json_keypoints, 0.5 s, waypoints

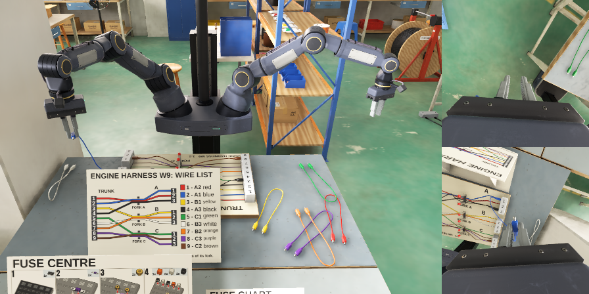R 599 -403 349, 0 -1 -100, 37 -93 1, 11. L 231 758 233, 0 0 -100, 37 -93 0, 23. Base. Camera 1552 61 878, -85 1 -52, 2 100 0
{"right": {"points": [598.7, -402.6, 468.8, 593.0, -388.6, 348.7, 604.7, -417.8, 348.9]}, "left": {"points": [230.6, 758.3, 352.9, 238.8, 738.4, 232.9, 222.7, 778.5, 232.9]}, "base": [0.0, 0.0, 0.000]}

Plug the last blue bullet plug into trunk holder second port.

{"right": {"points": [559.6, -248.1, 488.6, 551.2, -242.7, 368.6, 567.7, -254.8, 368.6]}, "left": {"points": [230.9, 758.9, 352.4, 239.1, 738.9, 232.4, 223.0, 779.0, 232.4]}, "base": [0.0, 0.1, 0.000]}
